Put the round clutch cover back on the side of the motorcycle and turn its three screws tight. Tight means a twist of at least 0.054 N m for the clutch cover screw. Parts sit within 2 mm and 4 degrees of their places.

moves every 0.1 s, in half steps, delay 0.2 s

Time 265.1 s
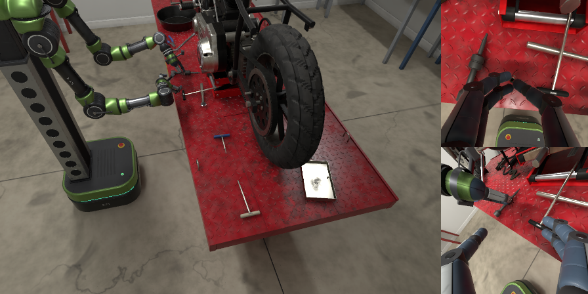C549 R439759598526546585577544453092t500445646i512554647m488554647e354739521 L448770637546588515525503403000t500506644i512486647m488492647e334737629

R586510518530508455500 L528460495527514456500
R576522529529508457500 L525456491529514457500
R553522528520508468500 L522454489529512457500
L520450488529512457500
L515448485531510458500
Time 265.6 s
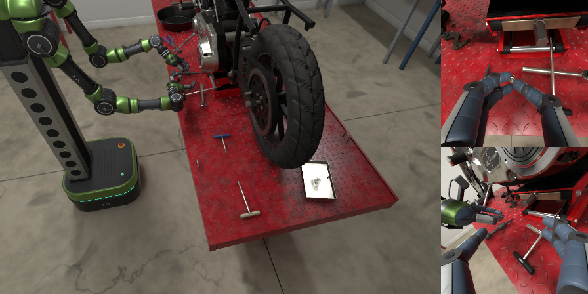C549 R456756600538518591586529458092t500445646i512554647m488554647e368734523 L455763637570567523518514403000t500506644i512486647m488492647e328739626

L511444481531510458500
L506444476532510459500
L503444474532508459500
L500444470534508460500
L499442469534506460500
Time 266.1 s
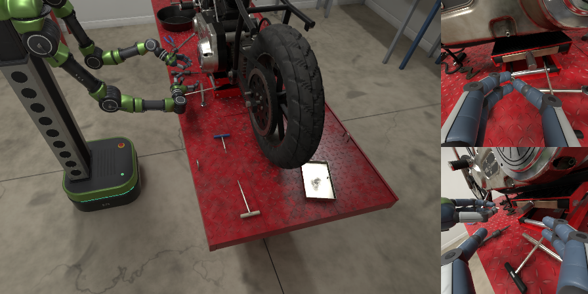C549 R460758602541510591587524457092t500445646i512554647m488554647e372732525 L458753634587540528517529406000t500506644i512486647m488492647e322740624

L495440463534506460500
L494440458534506460500
L491438447537504459500
L489440441535504462500
L491456451527502472500
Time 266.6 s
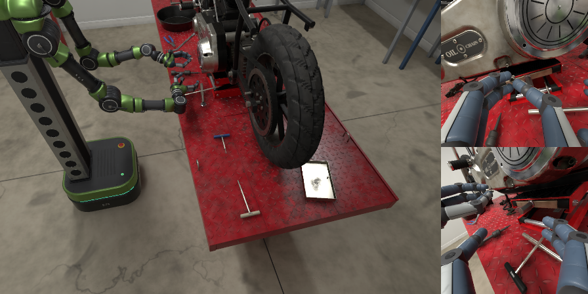C549 R460758602541510590587524457092t500445646i512554647m488554647e372732525 L459741628595510530522544413000t500506644i512486647m488492647e316741623

L493472471
hold
hold
hold
hold
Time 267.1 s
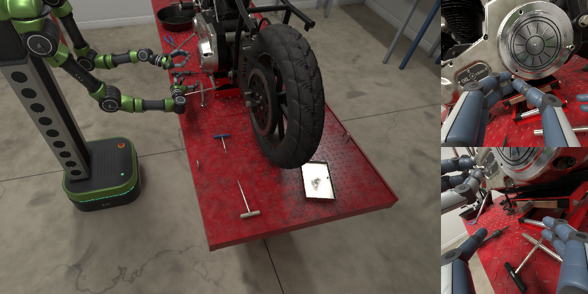C549 R460758602541510590587524457092t500445646i512554647m488554647e372732525 L458733620595489528530554421000t500506644i512486647m488492647e314742622

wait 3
L512502502499500497500
L525504505500502496500
L537506507
L540506506501504494500
L532506504
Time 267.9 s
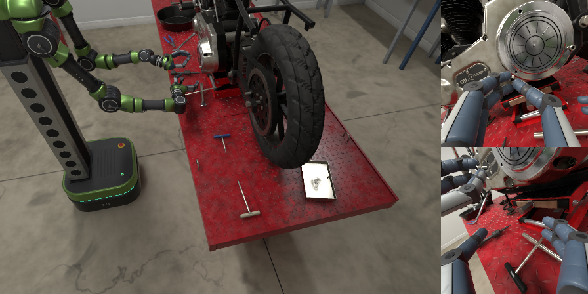C549 R460758602541510590587524457092t500445646i512554647m488554647e372732525 L460734621595487528530553421000t500506644i512486647m488492647e315742622

L522504506
L513502505
L510500503
hold
hold
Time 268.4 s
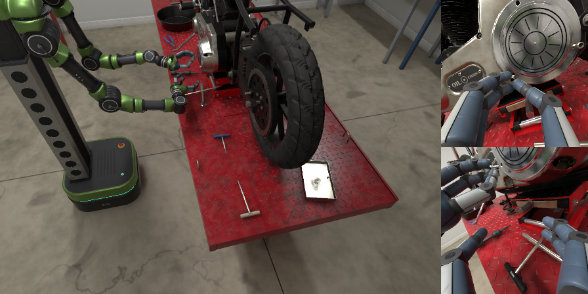C549 R460758602541511590587524457092t500445646i512554647m488554647e372732525 L465735622595485526530553421000t500506644i512486647m488492647e320741622

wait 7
L499498502
L502496501
hold
L502494501
L501496503
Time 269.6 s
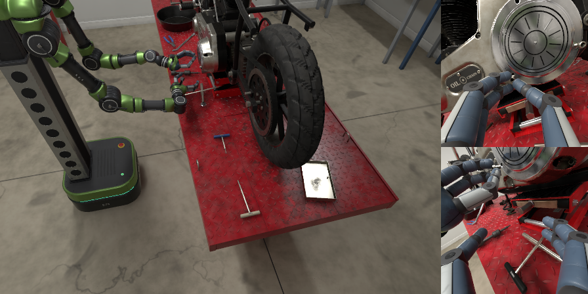C549 R460758602541510590587524457092t500445646i512554647m488554647e372732525 L466735622595485526530553421000t500506644i512486647m488492647e322741622

L501496503
hold
L500498500
hold
hold
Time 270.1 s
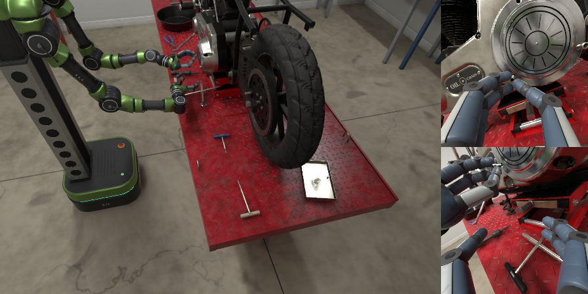C549 R460758602541510590587524457092t500445646i512554647m488554647e372732525 L467734622595485526530553421000t500506644i512486647m488492647e322741622

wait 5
L500498500
hold
hold
L500498500
L500498500
L502498501
hold
L500498500
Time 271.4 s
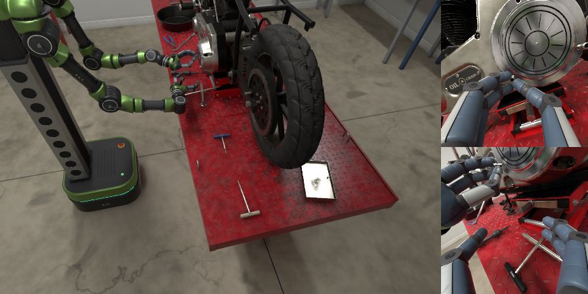C549 R460758602541510590587524457092t500445646i512554647m488554647e372732525 L468734622595485526530553421000t500506644i512486647m488492647e323740622

hold
hold
hold
hold
hold
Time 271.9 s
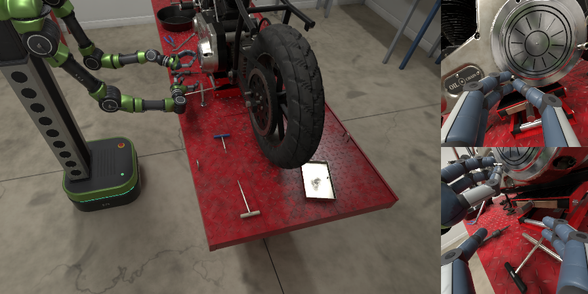C549 R460758602541510590587524457092t500445646i512554647m488554647e372732525 L468734622595485526530553421000t500505644i512486647m488492647e323740622

hold
L500498500
L502498501
hold
hold
hold
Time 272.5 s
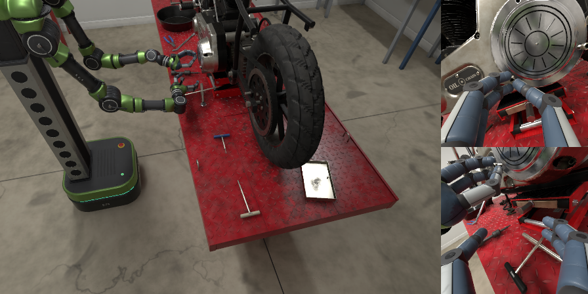C549 R460758602541510590587524457092t500445646i512554647m488554647e372732525 L468734622595485526530553421000t500505644i512486647m488492647e323740622

hold
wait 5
L497498501
L496498500
hold
hold
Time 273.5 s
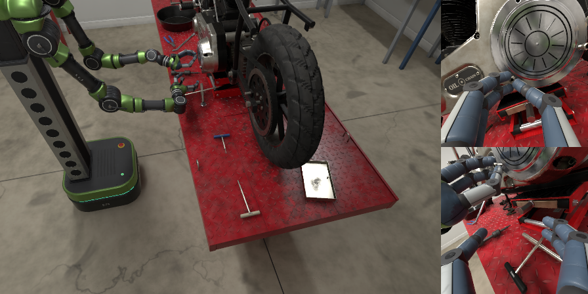C549 R460758602541510590587524457092t500445646i512554647m488554647e372732525 L468734623595485526530553421000t500505644i512486647m488492647e323740622

hold
hold
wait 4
L496498500
hold
hold
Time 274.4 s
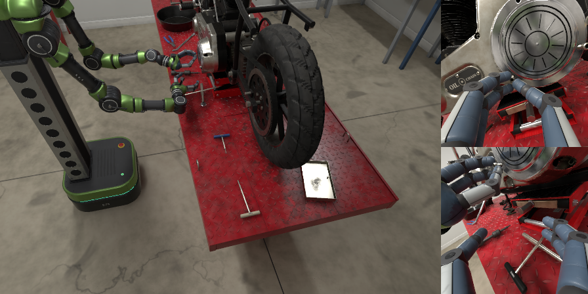C549 R460758602541510590587524457092t500445646i512554647m488554647e372732525 L468734622595485526530553421000t500505644i512486647m488492647e323740622

L497498498
hold
hold
L498498499
hold
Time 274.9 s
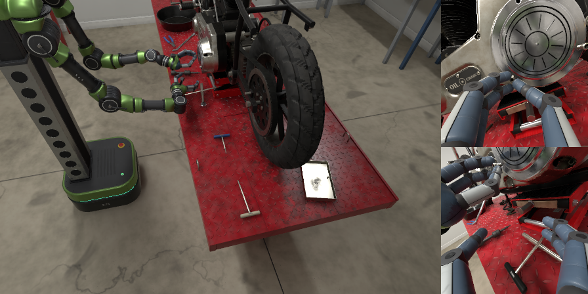C549 R460758602541510590587524457092t500445646i512554647m488554647e372732525 L467734622595485526530553421000t500505644i512486647m488492647e323740622

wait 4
L498500499
hold
hold
hold
L500498500
hold
hold
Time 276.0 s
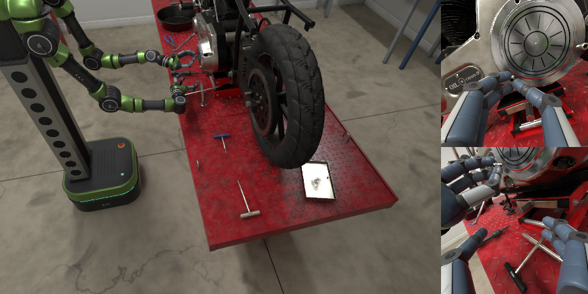C549 R460758602541510590587524457092t500445646i512554647m488554647e372732525 L468734622595485526530553421000t500505644i512486647m488492647e323740622

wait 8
L500500500
hold
hold
hold
hold
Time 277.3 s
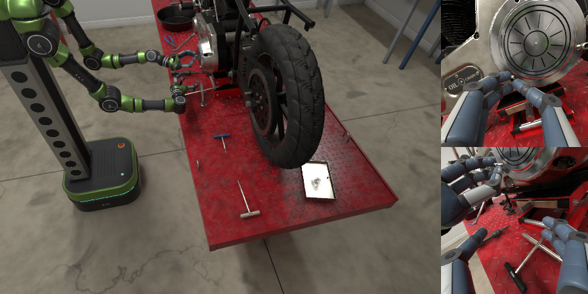C549 R460758602541510590587524457092t500445646i512554647m488554647e372732525 L468734622595485526530553421000t500505644i512486647m488492647e323740622

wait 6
L500496500
hold
L502496501
hold
hold
hold
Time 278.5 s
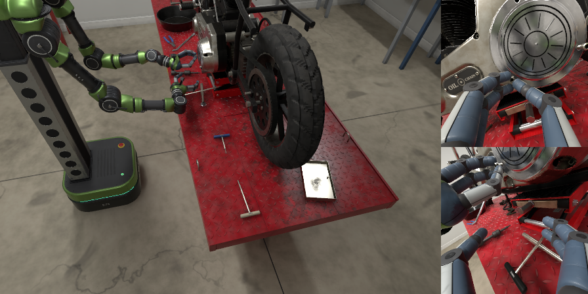C549 R460758602541510590587524457092t500445646i512554647m488554647e372732525 L468734622595485526530553421000t500505644i512486647m488492647e324740622

hold
hold
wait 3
L500498500
hold
L502500501
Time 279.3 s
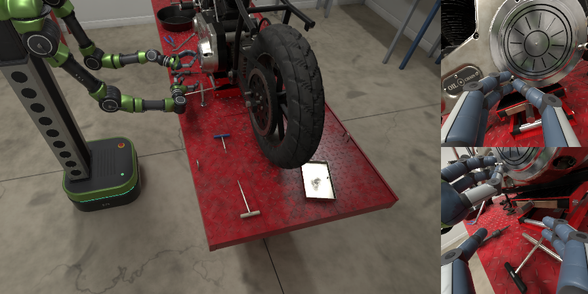C549 R460758602541511590587524457092t500445646i512554647m488554647e372732525 L469734622595485526530553421000t500505644i512486647m488492647e324740622

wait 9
L500500500
hold
L502500501
hold
L502498501
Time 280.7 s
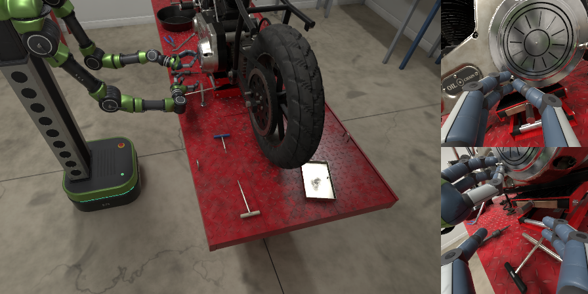C549 R460758602541510590587524457092t500445646i512554647m488554647e372732525 L469734623595485526530553421000t500505644i512486647m488492647e324740622

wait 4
Lt500502501
Lt500503501
Lt500504502
Lt500504502
hold
hold
hold
L500500500t500502501
L498500499
L497500498
hold
L495500497t500501501
Lt500499500
hold
Lt500498499i500503499
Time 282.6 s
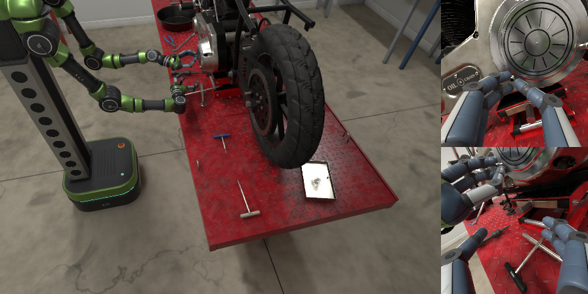C549 R460758602541511590587524457092t500445646i512554647m488554647e372732525 L469734623595485526530553421001t500507645i512486647m488492647e324740622

hold
hold
Lt500499499
hold
L497498501
hold
hold
L496498500
L494498499
Lt500500501
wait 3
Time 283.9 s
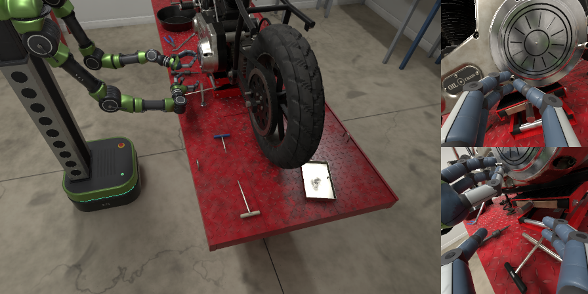C549 R460758602541511590587524457092t500445646i512554647m488554647e372732525 L468734622595485526530553421001t500507645i512486648m488492647e324740622

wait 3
Lt500502500i500498500m500498500
hold
hold
Lt500502500i500498500m500498500
Li500498500
Lm500498500
Lt500502500i500498500
Lm500498500
Li500498500
Lt500502500m500498500
Li500498500
Lm500498500
Lt500502500i500498500
Lm500498500
R494500499498500499500t500504500i500496500m500496500 L496498500t500509501i500500499m500493500
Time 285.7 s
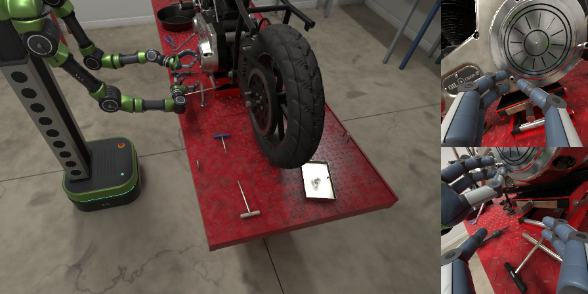C549 R460758602541510590587524457092t500445646i512554647m488554647e372732525 L468734622595485526530553421014t500513645i512479648m488486647e323740622

R467510493486498501500t500512500i500488500m500488500 L481498496
R436522483470496504500t500512500i500488500m500488500 L466498490t500507500
R407530473457496508500t500512500i500488500m500488500 L456498489
R393534465451496509500t500512500i500488500m500488500 L452498487503500499500
R391534457449498508500t500512500i500488500m500488500 L453506490515504502500
R392536451449500508500t500512500i500488500m500488500 L455518491530508503500
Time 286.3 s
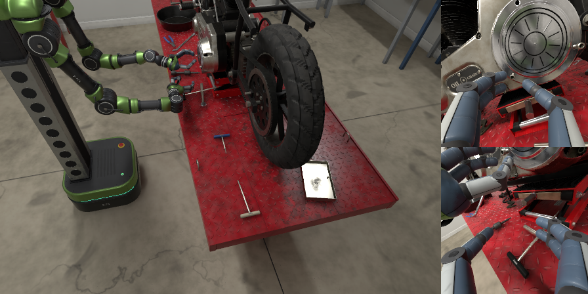C549 R452762600539525589588519456065t500459646i512541647m488541647e360738522 L464734621595485526530553421026t500522646i512479647m488479647e318741622

R395538441449502508500t500501500i500499500m500499500 L457526490542512503500
R397540433448502507500t500509498i500493499m500493499 L457532490548514504500
R398540424448504507500t500504500i500496500m500496500 L455534486551516503500
R396542419449504506500t500505500i500495500m500495500 L453536485551518503500
R397542415449506506500t500505499i500495499m500495499 L450538483550520505500
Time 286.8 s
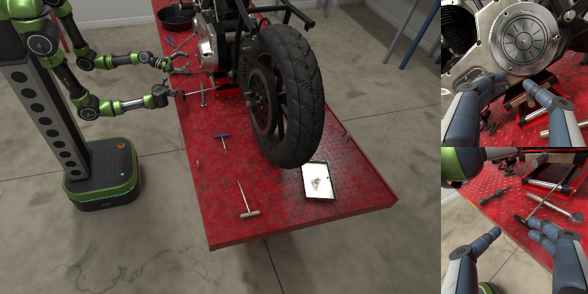C549 R433769590538552577587509451044t500470645i512530647m488530647e344741518 L457738619597483518525567430027t500523645i512479647m488479647e312742622

R397544410450508504500t500517495i500487497m500487497 L449538485550520505500
R398542404448510503500t500503499i500497499m500497499 L447538484549520507500
R401540399449512501500t500494502i500503501m500503501 L444540485547522506500
R403538391449512501500t500490503i500506502 L443544484547524506500
R407536388449514501500 L440544485547524506500
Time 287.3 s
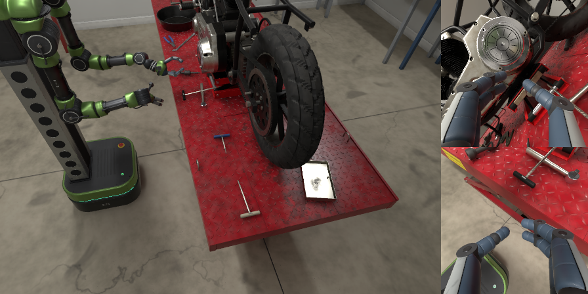C549 R412779571539577551584493446020t500482643i512520645m488519645e320742512 L447746616599483498514589456027t500523645i512479647m488479647e302742622

R409534387450514499500 L438546484546526508500
R412532387449516497500 L436546483546526508500
R416528384449516497500 L436546483546528508500
R421524380450518495500 L432548482545528509500
R423518379449518492500 L429548483543530508500
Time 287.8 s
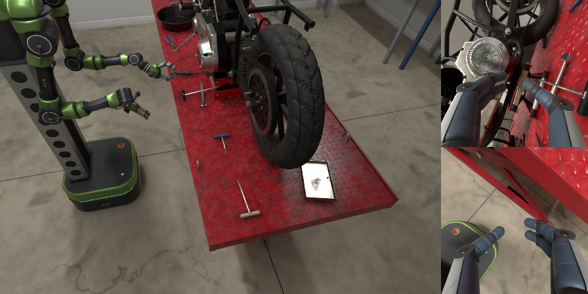C549 R397786552542588523580476444033t500474645i512524647m488524646e304738508 L437753612598490480506598481027t500523645i512479647m488479647e295742622

R423516379450518491500 L426550484543530510500
R424512382450518491500 L424552485543532510500
R428508384451520489500 L422552484542532512500
R432502384452520487500 L417554484540534511500
R436498389455520486500 L415552484539534513500
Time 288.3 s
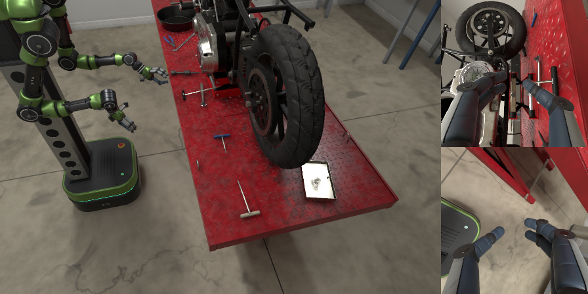C549 R383790528547588489572455447033t500474645i512524647m488524646e285730504 L423763609592505461499600509027t500523645i512479647m488479647e287741620

R455496417467514489500 L414552486539536513500
R473496450479508493500 L411550487536536513500
L410550489536538513500
L405548490535538515500
L403546494533540514500
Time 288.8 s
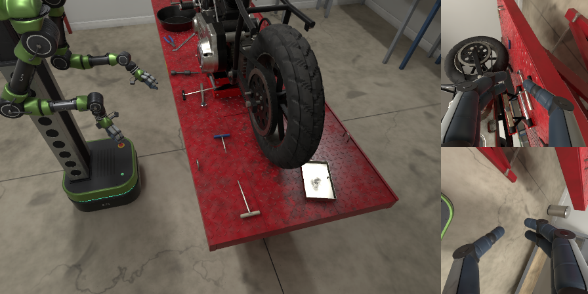C549 R372789509551578463562437453033t500474645i512524647m488524646e273721500 L407774605580524445496593535027t500523645i512479647m488479647e278739619

L399544496532540516500
L395542496531540518500
L390538496529542518500
L387536497529542518500
L384532499526542519500
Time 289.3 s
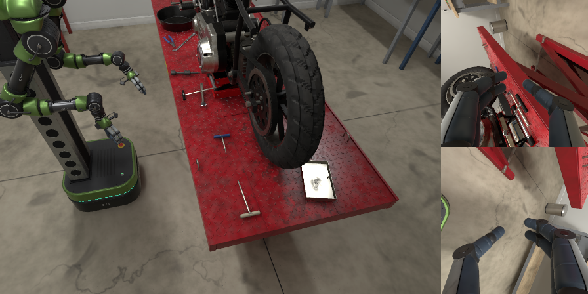C549 R372789508551577461561436454033t500474645i512524647m488524646e272720499 L386784603558547434500582557027t500523645i512479647m488479647e268735616

L381528504526544519500
L377524507523544520500
L373520509522546522500
L373516509520546522500
L372510511519546524500
